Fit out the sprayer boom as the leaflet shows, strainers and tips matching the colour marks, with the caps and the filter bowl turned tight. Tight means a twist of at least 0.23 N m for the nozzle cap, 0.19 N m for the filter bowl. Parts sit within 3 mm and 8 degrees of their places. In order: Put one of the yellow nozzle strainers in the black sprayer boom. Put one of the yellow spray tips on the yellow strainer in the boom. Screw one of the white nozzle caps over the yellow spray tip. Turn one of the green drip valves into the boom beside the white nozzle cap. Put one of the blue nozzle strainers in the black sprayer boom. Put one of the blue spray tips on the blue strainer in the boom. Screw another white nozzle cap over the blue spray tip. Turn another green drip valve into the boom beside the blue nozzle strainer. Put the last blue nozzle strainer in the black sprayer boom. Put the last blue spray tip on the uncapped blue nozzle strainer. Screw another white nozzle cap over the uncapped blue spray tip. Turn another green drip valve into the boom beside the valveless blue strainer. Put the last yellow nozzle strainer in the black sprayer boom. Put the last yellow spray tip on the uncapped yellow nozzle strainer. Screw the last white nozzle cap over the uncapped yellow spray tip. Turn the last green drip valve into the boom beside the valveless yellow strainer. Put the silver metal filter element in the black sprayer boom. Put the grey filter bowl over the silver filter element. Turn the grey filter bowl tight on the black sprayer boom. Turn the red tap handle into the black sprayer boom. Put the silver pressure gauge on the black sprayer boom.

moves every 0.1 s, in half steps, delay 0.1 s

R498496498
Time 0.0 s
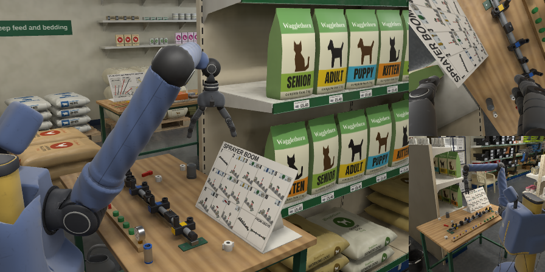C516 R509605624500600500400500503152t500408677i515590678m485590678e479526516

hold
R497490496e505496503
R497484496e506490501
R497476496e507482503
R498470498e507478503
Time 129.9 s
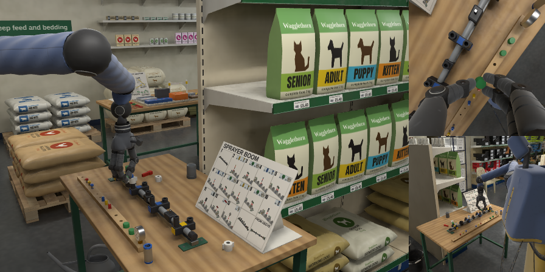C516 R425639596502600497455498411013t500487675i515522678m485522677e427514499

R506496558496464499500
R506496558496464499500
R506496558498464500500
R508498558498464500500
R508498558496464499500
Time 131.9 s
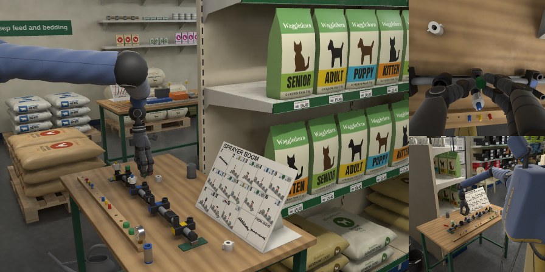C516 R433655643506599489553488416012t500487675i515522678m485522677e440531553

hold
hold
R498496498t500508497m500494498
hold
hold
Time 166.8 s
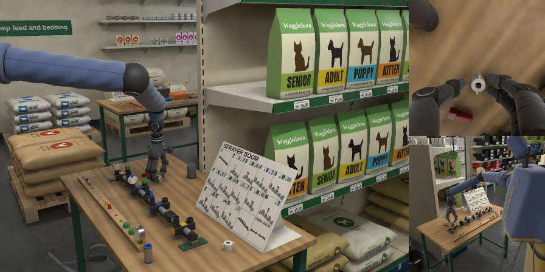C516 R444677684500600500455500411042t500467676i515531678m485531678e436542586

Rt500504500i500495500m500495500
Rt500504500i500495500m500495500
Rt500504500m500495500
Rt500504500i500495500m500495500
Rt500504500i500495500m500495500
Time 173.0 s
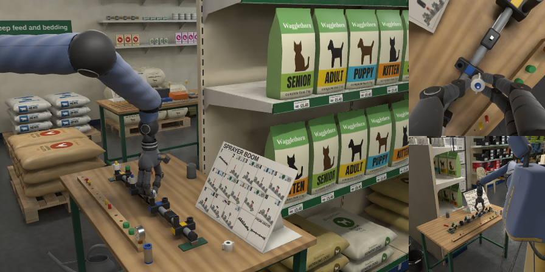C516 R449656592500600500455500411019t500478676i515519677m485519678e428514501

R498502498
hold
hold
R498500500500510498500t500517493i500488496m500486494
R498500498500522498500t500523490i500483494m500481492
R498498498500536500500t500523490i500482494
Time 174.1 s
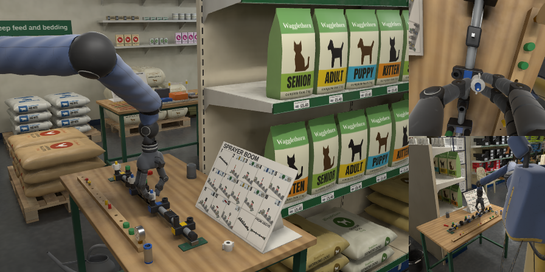C516 R449657592500600500415500448017t500479676i515519677m485518677e428516501

R496498499500570500500e500508498
R496498499500570500500
R495498497500570500500
R495498497500570500500
R496498499500570498500e500510498
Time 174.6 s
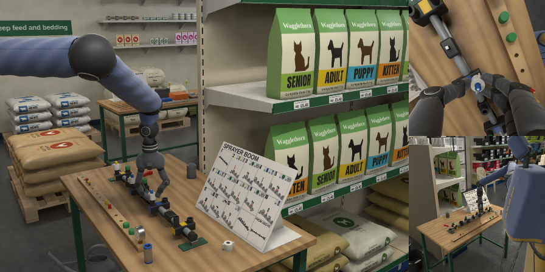C516 R449657592500600500400500504017t500479676i515518677m485518677e428516500

R496498499500570498500
R496496499500572500500
R496498499500570500500
R496498499500564500500e500508498
R496498499502554500500
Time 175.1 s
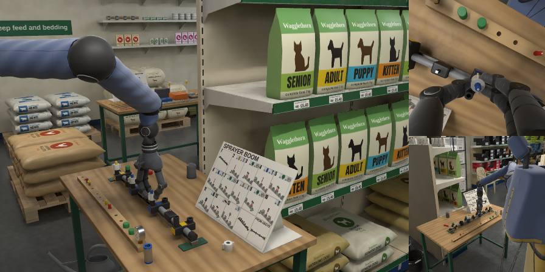C516 R449658591500600499422500563017t500478676i515517677m485519677e427518500

R498496500502542500500t500524489i500487495m500480492
R498498502500530500500
R501498504500518500500i500490496m500478492
R501496504
hold
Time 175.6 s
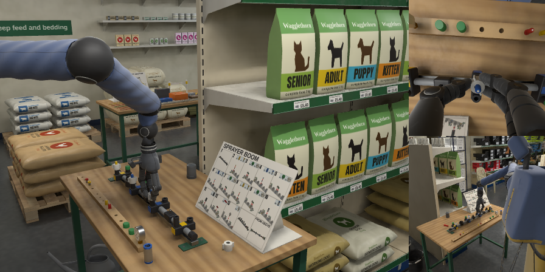C516 R449658591499600500448500585015t500479675i515513676m485521678e427518498

hold
Rt500512495i500496498m500488496
Rt500499500i500499500m500499500
Rt500499500i500502500m500501500
Rt500498500i500503500m500502500
Rt500497500i500505500m500503500
Rt500492500i500513501m500508500
Rt500486500i500521501m500512500
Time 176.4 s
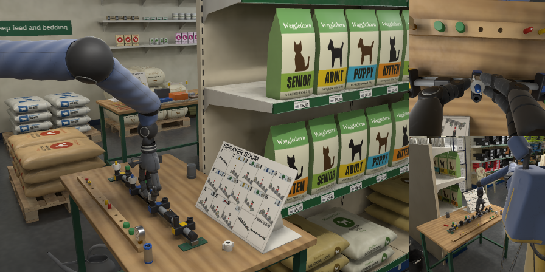C516 R449658591499600500448500586022t500476676i515516677m485523678e427519498

Rt500490501i500520501m500509500
Ri500510501
Ri500502500
Ri500498500
hold
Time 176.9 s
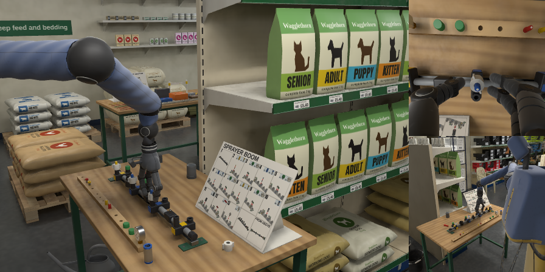C516 R449658591500600500448500586049t500464677i515536678m485534678e427519499

R498498498
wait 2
R498488498500498500500t500501500m500499500e504486509
R498478498500496500500t500508498i500495499m500494499
R498466500500494500500t500504500i500497500m500496500
R496458499500492500500t500507498i500495499m500495499
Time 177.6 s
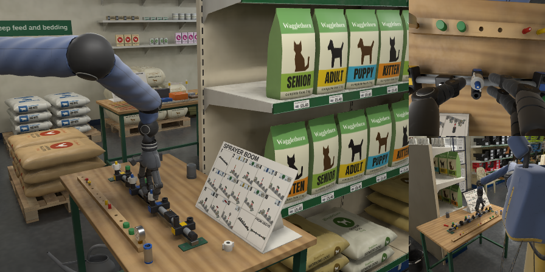C516 R449655591499600500447500585042t500468676i515533678m485531678e427516499

R495446495500488500500t500513497i500489498m500489498
R494444491500480498500t500499500i500499500m500501500
R488460484500472500500t500495502i500502501m500503501e489496478
R483482479498468500500
R483496477500466500500
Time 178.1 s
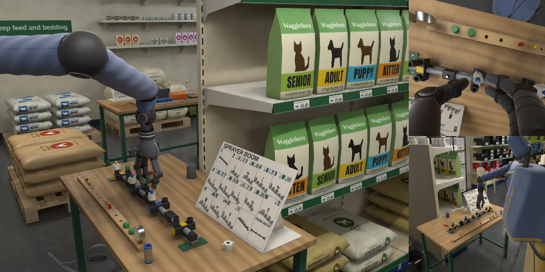C516 R448644589500600500432500574037t500470676i515529678m485529678e424514493

R480504473500464500500
R481502475500464500500
R478504474500464500500
R478504474500464500500e488496484
R481504475500464500500
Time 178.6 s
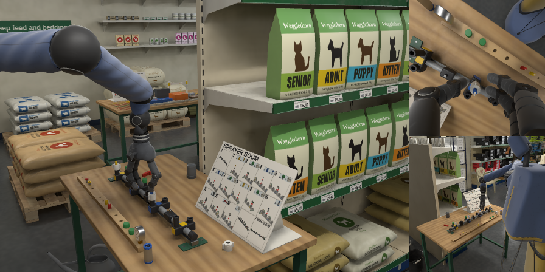C516 R443645583500600500412500547039t500468677i515530678m485530678e421511488

R481504475500464500500
R481504475500464500500
R481506475500464500500e491494486
R481504475500464500500
R481504475500464500500
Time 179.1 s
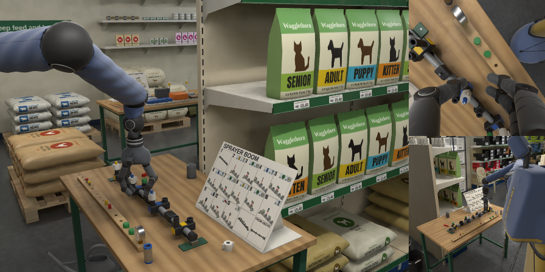C516 R438647576500600500401500515039t500468677i515530678m485530678e418509484

R481506475500464500500
R481506475500464500500e489494486
R480504473500464500500
R479506476500464500500
R481508475500466500500
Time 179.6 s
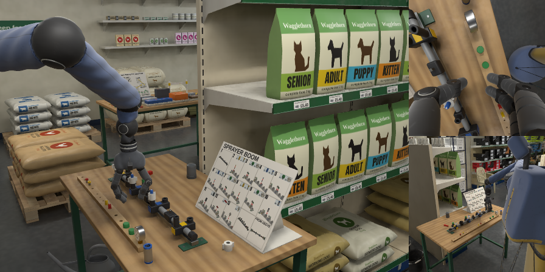C516 R434649570500600500402500481039t500468677i515530678m485530678e415507479

R481514477500466500500e494496491
R483516479500468500500
R484520483500472500500
R487528484500474500500
R490536492500482500500
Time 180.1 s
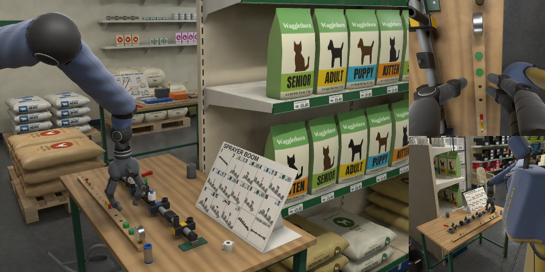C516 R429655564500600500411500454040t500468677i515530678m485530678e413504478

R495542495500490500500e513516516
R498538500500494500500
R498530500500496500500
R496520499
R496510499
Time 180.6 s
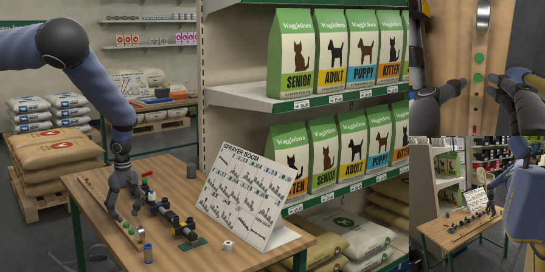C516 R429665563500600499416500446040t500468677i515530678m485530678e416507482

R498502498
hold
R498498500
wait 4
R498498502
hold
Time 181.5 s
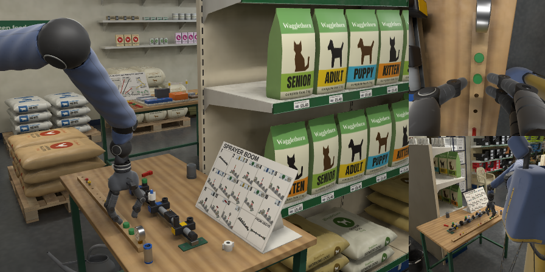C516 R429666563500600500416500446040t500468677i515530678m485530678e417507482

hold
hold
R498500500
R498506502
R496512503
R496516503
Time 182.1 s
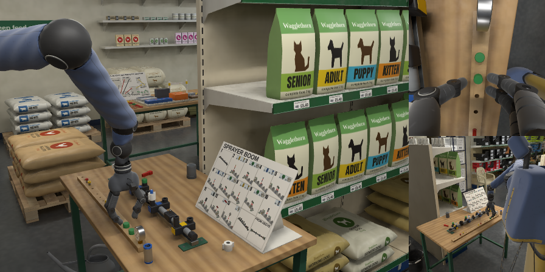C516 R429667564500600500416500446040t500468677i515530678m485530678e418507483

R496518501
R498518500
R498514500
R498508500
R498502500502498500500
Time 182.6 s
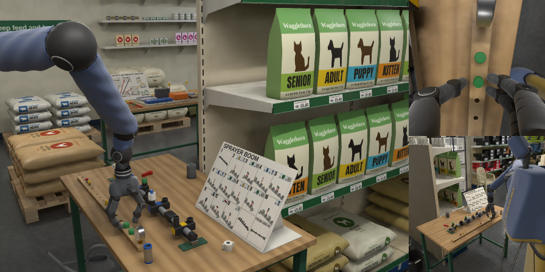C516 R429673564500600499416500446040t500468677i515530678m485530678e420509487

hold
R496498501500500500500
hold
R498498500
Rt500505500i500496500m500496500
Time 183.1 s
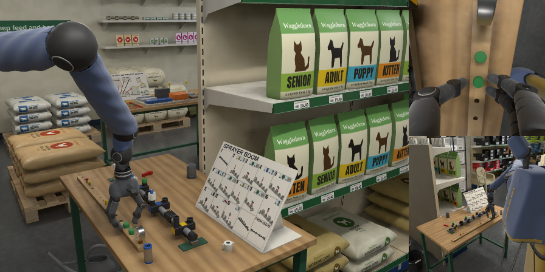C516 R429673564500600500416500446040t500468677i515530678m485530678e420509487

Ri500495500m500495500
Rt500506500m500495500
Rt500505500i500495500m500495500
Rt500505500i500495500m500495500
Rt500505500i500495500m500495500
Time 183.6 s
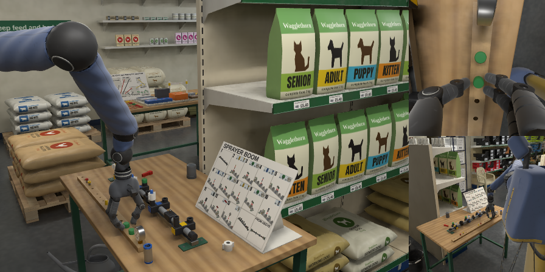C516 R429673564500600500416500446026t500475677i515525678m485524678e420509487

Rt500505500i500495500m500495500
Rt500505500i500495500m500495500
Rt500505500i500495500m500495500
Rt500501500i500499500m500495500
Rt500503499i500498499m500498499
Rt500508497i500495498m500495498
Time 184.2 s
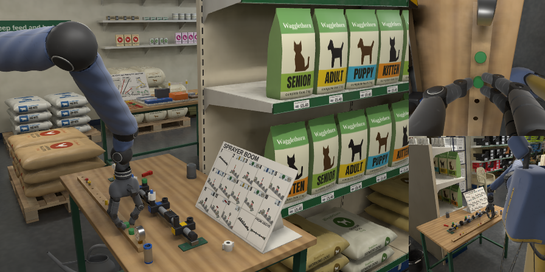C516 R429673564500600500416500446015t500481677i515519678m485517679e420509487

Rt500511495i500492497m500493497
Rt500509497i500494498m500495498
Ri500492498m500494498
Rt500508497m500493498
hold
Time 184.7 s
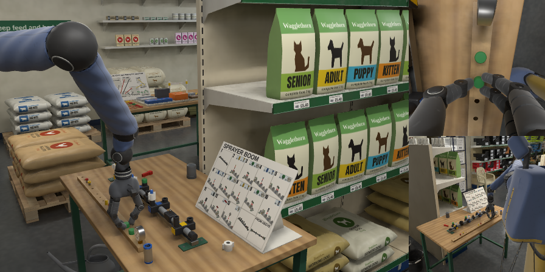C516 R429673564500600500416500446013t500483676i515519678m485517678e420509487

Rt500509496i500492497
hold
R498496500m500493497e506492509
R498490500t500510496
R498482498i500491497
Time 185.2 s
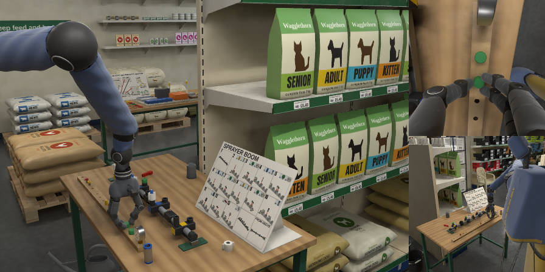C516 R429673564500600500416500446012t500483676i515518678m485517678e420508487

R498472498500498500500
R498462500
R496452499500496500500
R496442499500496500500t500511496m500492497e480486472
R498430500500494500500i500490497
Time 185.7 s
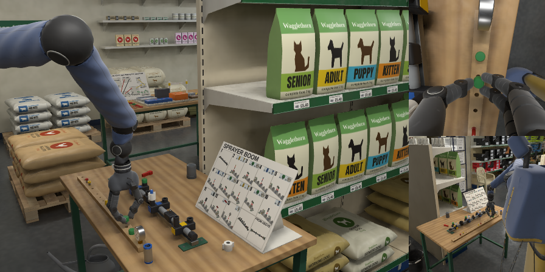C516 R429665564500600500417500444012t500483676i515518678m485516678e418505484

R500422502500492500500
R506418509500486500500e483482477
R512424518500476500500
R520442527498470500500
R523462530498466500500
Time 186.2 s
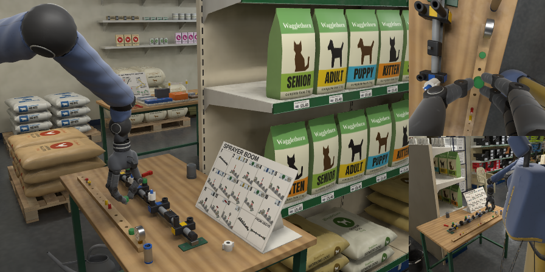C516 R430645565501600501424501435012t500483676i515518678m485516678e412499476

R525476534500464500500e515508523
R525484532500464500500
R523490532500464500500
R525492532500464500500
R525496530500464500500
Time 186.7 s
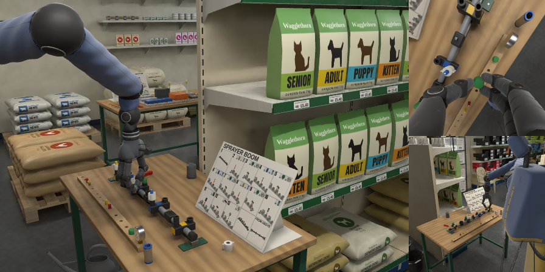C516 R437639573500600500449500414012t500483676i515518678m485516678e415499481

R523496530500464498500e520516528
R523498530500466498500
R523498530500466498500
R525498530500464500500
R525496530500464500500
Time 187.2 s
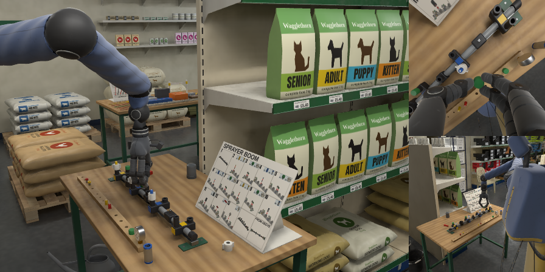C516 R444639581500600500480500402012t500483676i515518678m485516678e420502489

R525496530500464498500
R523496532500464498500
R525496532500464500500e516518529
R523496530500466500500
R524496528500466498500
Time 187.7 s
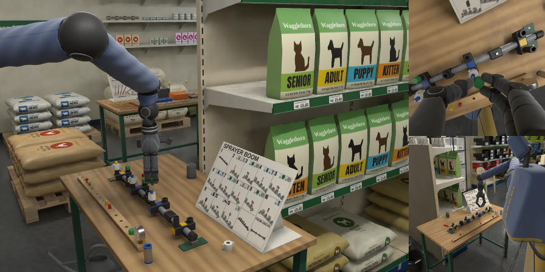C516 R451639590500600500513500401012t500483676i515518678m485516678e425504497

R523498532502464498500
R523506530500466500500
R522512526500468500500
R519528521500472500500
R513542514502478498500
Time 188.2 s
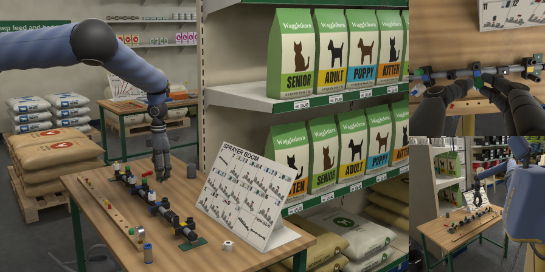C516 R458641598500600500544500410012t500483676i515518678m485516678e429508504

R504548507502488498500
R500544500500496498500
R495536497500498500500
R496528499502498500500i500489496
R498518498
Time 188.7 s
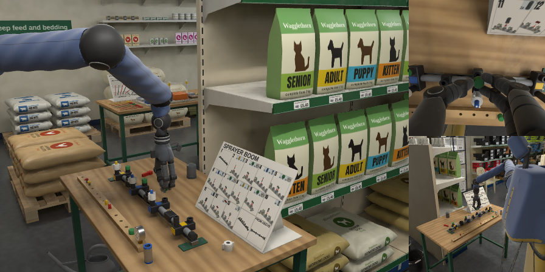C516 R460653600500600500553500415012t500483676i515518678m485516678e432511511

R498510498
R497504496
hold
hold
hold
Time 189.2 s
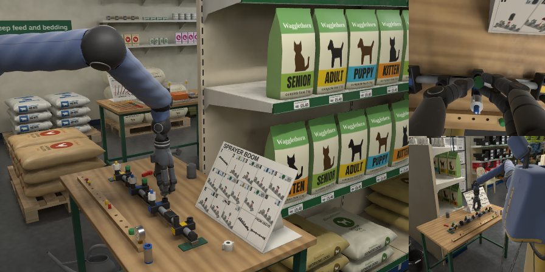C516 R460656600500600500554500416012t500483676i515518678m485516678e432511512

R498496500
hold
R498498500
R498502498
R496506499
R496510499
R496510499
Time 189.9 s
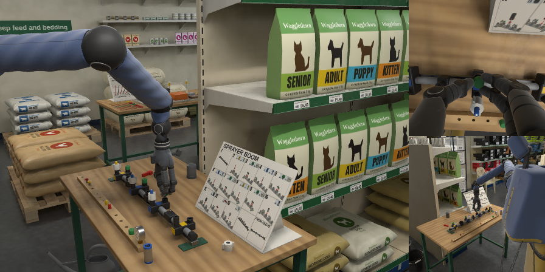C516 R460658600500600500554500416012t500483676i515518678m485516678e432512512

R496510499
R496506501
R498506500
R498504498
hold
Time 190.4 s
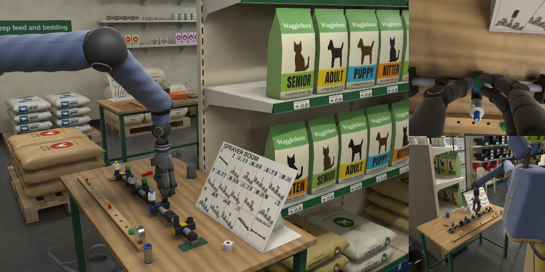C516 R460660600500600500554500416012t500483676i515518678m485516677e433513514

hold
R496502499t500513495i500488495m500491497
R496504499t500517493i500484493m500488496
R498506500t500518492
R498508500m500487495
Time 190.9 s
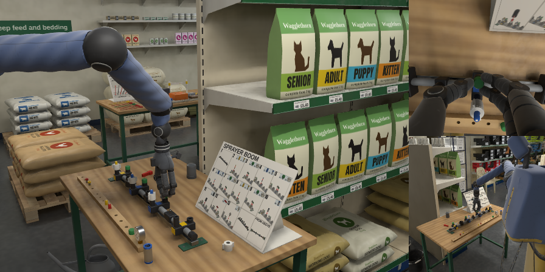C516 R460660600500600500554500416011t500483676i515517677m485516677e433513514

R496508499
R498510498
R498512498m500488496
R498512500
R498508500
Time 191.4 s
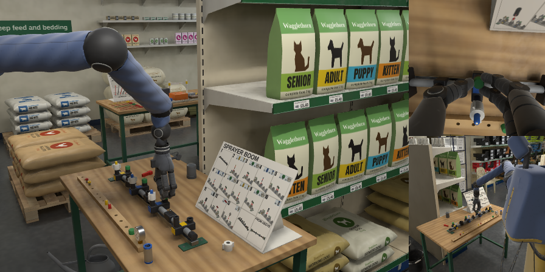C516 R460662600500600500554500416010t500483676i515517677m485516677e433513514

R498510498
hold
Rt500518492i500486495m500487495
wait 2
R498506500
R498502500
R498498498
R498496498
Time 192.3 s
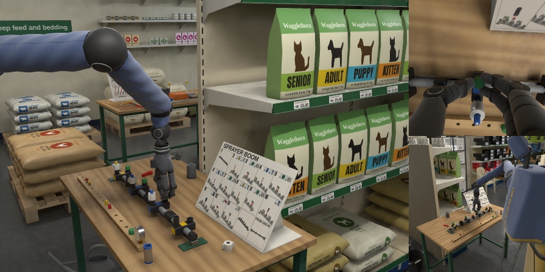C516 R460662600500600500554500416010t500484676i515517677m485516677e433513515

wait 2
Rt500509497i500493498m500493498
Rt500499500i500499500m500499500
Rt500499500i500501500m500501500
Rt500498500i500503500m500503500
Rt500497500i500504500m500504500
